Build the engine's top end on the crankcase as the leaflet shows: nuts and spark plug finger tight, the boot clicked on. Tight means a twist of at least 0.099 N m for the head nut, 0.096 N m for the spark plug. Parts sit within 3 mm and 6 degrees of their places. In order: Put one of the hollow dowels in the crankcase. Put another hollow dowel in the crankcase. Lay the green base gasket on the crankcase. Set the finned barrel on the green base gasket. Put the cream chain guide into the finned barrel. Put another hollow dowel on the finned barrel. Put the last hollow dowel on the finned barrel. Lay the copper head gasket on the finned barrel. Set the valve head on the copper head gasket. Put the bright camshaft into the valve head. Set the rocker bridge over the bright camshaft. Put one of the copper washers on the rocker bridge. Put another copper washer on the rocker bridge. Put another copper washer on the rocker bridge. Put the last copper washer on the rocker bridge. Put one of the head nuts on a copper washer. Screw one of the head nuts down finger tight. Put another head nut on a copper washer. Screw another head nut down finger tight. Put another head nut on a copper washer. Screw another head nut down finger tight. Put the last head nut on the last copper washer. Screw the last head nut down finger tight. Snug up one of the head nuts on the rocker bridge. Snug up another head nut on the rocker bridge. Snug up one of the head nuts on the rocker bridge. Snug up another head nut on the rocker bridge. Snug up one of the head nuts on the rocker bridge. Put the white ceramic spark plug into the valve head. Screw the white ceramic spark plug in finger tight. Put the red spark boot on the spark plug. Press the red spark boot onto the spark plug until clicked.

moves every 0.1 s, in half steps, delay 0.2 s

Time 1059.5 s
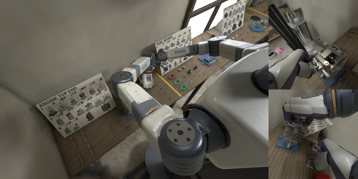C558 R510703397481597485408477469016t523525625i521567626m507544574r490540566l479539560e613627399 L506692365471595491468500595000t516463625i518440624m506457574r491460566l478460560e481619328

Lt502513499i498494499
Lt500511499i499492500
Lt498503501i502497502
Lt498498501i504501502
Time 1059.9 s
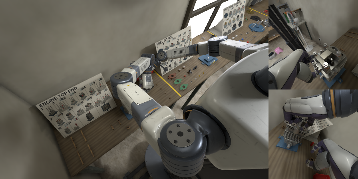C558 R510703397481597485408477468016t523525625i521567626m507544574r490540566l479539560e612627398 L505692364470595490468500595014t517475624i517434623m506457574r491460566l478460560e481619327

hold
Li502502501
Lt500498500
hold
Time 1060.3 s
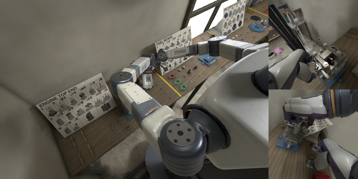C558 R510703397481597485408477469016t523525625i521567626m507544574r490540566l479539560e612627398 L505692364470595490469500595015t515475624i520434625m506457574r491460566l478460560e481619327

hold
hold
Rt492497499i495504499 L501490501
L500482500
Ri496503500 L500470500
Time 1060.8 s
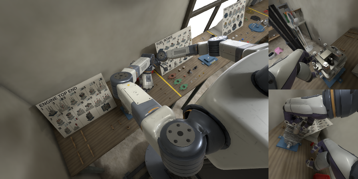C558 R510703397481597485408477469016t523525625i520568626m507544574r490540566l479539560e612627398 L505692364470595490469500595014t516474624i521433626m506457574r491460566l478460560e481619327

Ri498501500 L500466500e486470505
Rt499500500 L500456503502496496500e479456507
L497448503502490493500e470456501
L494444500503482489500
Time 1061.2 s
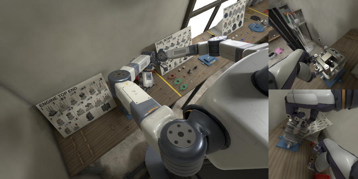C558 R510703397481597485408477469021t515522624i515571625m507544574r490540566l479539560e612627398 L505687364470595491469500595014t516474624i521433626m506457574r491460566l478460560e479617327

L489444494505476487500
R496500501499504501500 L480450488507470487500
R493500501497506500500 L471458481507466487500
R489500503493510498500 L461468476507464490500
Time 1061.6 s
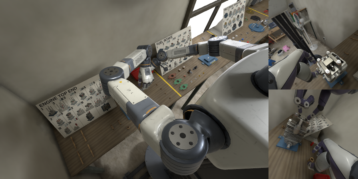C558 R510703397481597485408477469021t515522624i515571625m507544574r490540566l479539560e613627399 L505678364477597490460500591014t516474624i521433626m506457574r491460566l478460560e472610326

R483500505493512498500 L455476474506462492500
R479500507490514498500 L451480469506460492500
R476500507489516500500 L450482465506460492500e438490426
R472500508486520497500 L447482462507460493500
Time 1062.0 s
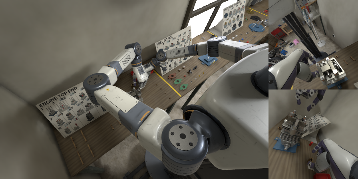C558 R508703398480597483406477476021t515522624i515571625m507544574r490540566l479539560e611627398 L497670359487599491437499578014t516474624i521433626m506457574r491460566l478460560e460608316

R469502508484524498500 L446482463507460493500
R462502509483528497500 L444484462507460493500
R462502509482530498500 L444486462506462494500
R456502509480530497500 L446490463504462496500
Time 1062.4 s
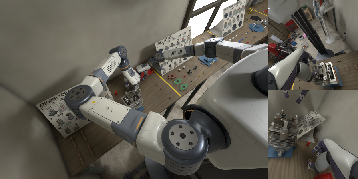C558 R502703399479595476403476491021t515522624i515571625m507544574r490540566l479539560e607628398 L488667352494600493419499558014t516474624i521433626m506457574r491460566l478460560e449606301

R455502507480530497500 L448494466506462497500
R450504503480530497500 L454498469506464497500
R449506502480532497500e453494495 L455498471506466497500
R448506497480532497500e451492495 L461498471504470499500
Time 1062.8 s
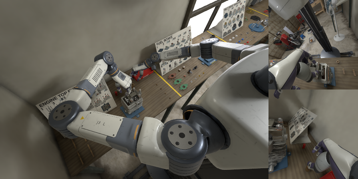C558 R495703400476592469403478511021t515522624i515571625m507544574r490540566l479539560e601629396 L479665346497600495408499539014t516474624i521433626m506457574r491460566l478460560e442606285

R446504496480532497500e448488492 L465498472504474499500
R442506489480532497500e442490489 L471498475503478500500
R438506484480532497500e437486486 L475500480501480499500
R438506479482530498500e434484486 L479500484501484499500
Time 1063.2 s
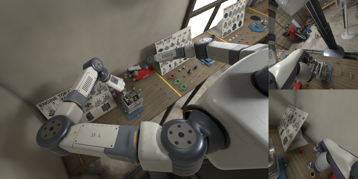C558 R484704399470588462408484536021t515522624i515571625m507544574r490540566l479539560e592628395 L470665340499600499402499517014t516474624i521433626m506457574r491460566l478460560e439605272

R440504477482528498500 L480498488501488499500
R444506476484524498500 L487498493503492500500
R451506478486520497500 L493500496501494499500
R458506479489518497500 L497502497500496500500
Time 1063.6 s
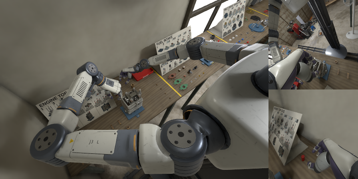C558 R472705395464583457416492554021t515522624i515571625m507544574r490540566l479539560e580625392 L466664337500600499400500507014t516474624i521433626m506457574r491460566l478460560e438604265

R465504484490516498500 L497502497500498500500
R471504487493514498500
R478504491493510498500
R485504493496508498500
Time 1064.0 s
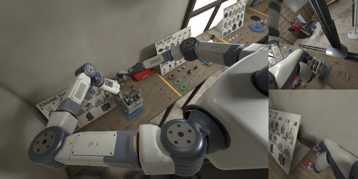C558 R464706391460580455423497564021t515522624i515571625m507544574r490540566l479539560e570623388 L466665337500600500400500505014t516474624i521433626m506457574r491460566l478460560e437604263

R490504496
hold
R497498500500502500500
hold
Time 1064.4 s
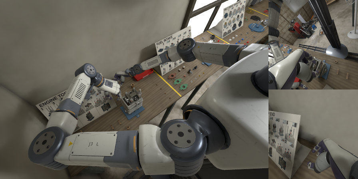C558 R461706390458579455426500568021t515522624i515571625m507544574r490540566l479539560e566622385 L466665337500600500400500505014t516474624i521433626m506457574r491460566l478460560e437604263

R499498499
hold
hold
hold
R500504500 L499504501
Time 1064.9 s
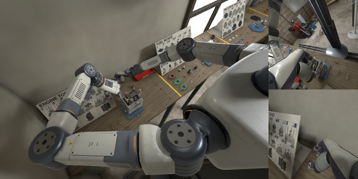C558 R460706390458579455427500568021t515522624i515571625m507544574r490540566l479539560e565621385 L466665337500600500400500505014t516474624i521433626m506457574r491460566l478460560e437604263

R500518500e501520499 L500516500e500520500
R500536500e501540499 L500534500e500538500
R500552500e502556496 L500552500e500552500
R499556501e502560493 L499554501e501550501
R500554500e502556493 L499552501e500548500
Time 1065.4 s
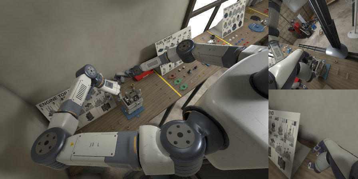C558 R461709389458579455427500568021t515522624i515571625m507544574r490540566l479539560e565625384 L466668337500600500400500505014t516474624i521433626m506457574r491460566l478460560e438607263

R500546500e501548499 L500546500e500544500
R500540500e500540503 L501542499e500542500
R500532500e498528510 L503532500e499540499
Re498514510 L500518500e499526499
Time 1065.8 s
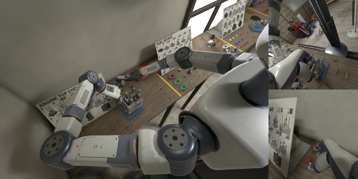C558 R460719389458579455427500568021t515522624i515571625m507544574r490540566l479539560e565636383 L465678337500600500400500505014t516474624i521433626m506457574r491460566l478460560e438616263

Re498502507
hold
hold
L501502499
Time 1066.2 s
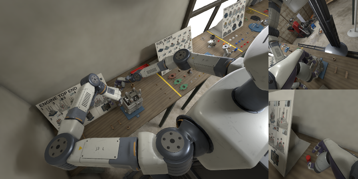C558 R460723390458579455427500568021t515522624i515571625m507544574r490540566l479539560e565639385 L465682337500600500400500505014t516474624i521433626m506457574r491460566l478460560e438621263

R500502500
R499504499t500503500i500498500
R497508497t501510498i501490498m500500498r500500498l500501498
R494512494t500504500i500496500m500499500r500500501l500501500
